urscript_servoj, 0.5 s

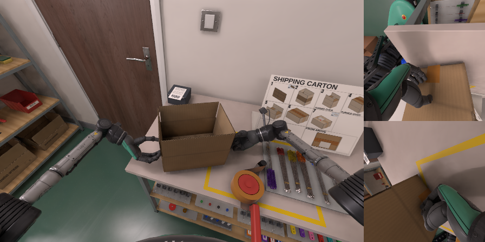R joints 38 35 -44 46 -63 76 -130, 494 -188 896, -18 98 8, 32 14 -94, 0, tips 22 44 80, 17 49 125, 6 44 74, -10 40 66, -22 38 60. L joints 26 31 -31 71 -83 85 -56, 449 101 902, 16 -99 -4, 54 6 84, 40, tips 14 -17 125, 21 -72 125, 4 -72 125, -12 -73 122, -28 -74 109. Torso joints 374. Base. Head 0 45. Camera 91 0 1433, 69 0 -72, 0 -100 0
servoj([0.6616, 0.6168, -0.7596, 0.8062, -1.1050, 1.3315, -2.2776]) # right
rq_move(255) # right
set_thumb([0.022, 0.044, 0.080]) # right
set_index([0.017, 0.049, 0.125]) # right
set_middle([0.006, 0.044, 0.074]) # right
set_ring([-0.010, 0.040, 0.066]) # right
set_little([-0.022, 0.038, 0.060]) # right
servoj([0.4531, 0.5480, -0.5445, 1.2427, -1.4467, 1.4800, -0.9828]) # left
rq_move(148) # left
set_thumb([0.014, -0.017, 0.125]) # left
set_index([0.021, -0.072, 0.125]) # left
set_middle([0.004, -0.072, 0.125]) # left
set_ring([-0.012, -0.073, 0.122]) # left
set_little([-0.028, -0.074, 0.109]) # left
set_torso([0.374])
set_base([0.000, 0.000, 0.0000])
set_head([-0.0004, 0.7857])

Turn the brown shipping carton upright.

servoj([0.6660, 0.6028, -0.7632, 0.7898, -1.1064, 1.3334, -2.2871]) # right
set_middle([0.006, 0.043, 0.074]) # right
set_ring([-0.009, 0.040, 0.067]) # right
set_little([-0.022, 0.039, 0.060]) # right
servoj([0.4541, 0.5402, -0.5476, 1.2363, -1.4473, 1.4738, -0.9859]) # left
rq_move(154) # left
set_thumb([0.015, -0.021, 0.124]) # left
set_middle([0.004, -0.074, 0.126]) # left
